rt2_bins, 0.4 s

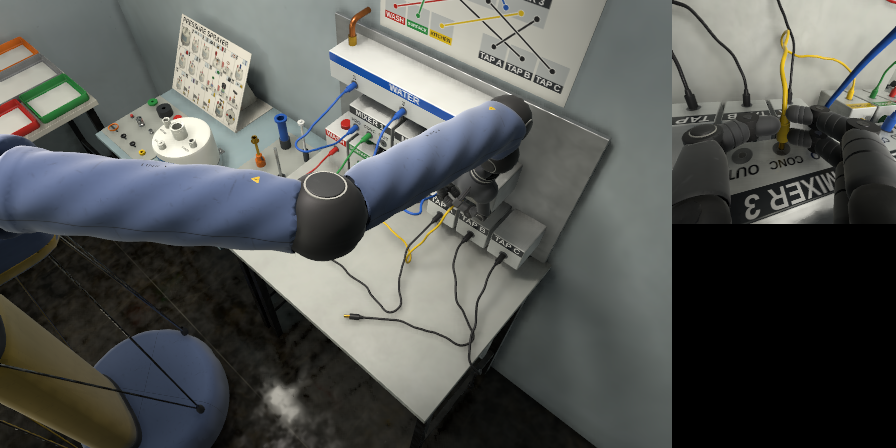R 924 -546 1019, 9 32 -94, -12 94 31, 6, tips 0 -16 158, 15 11 160, -15 15 159. Base. Camera 254 -969 1961, 35 49 -80, 76 -64 -6

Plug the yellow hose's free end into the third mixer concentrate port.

0 127 128 128 128 128 128 255 128 128 128 128 128 128 128 128 128 128 128 128
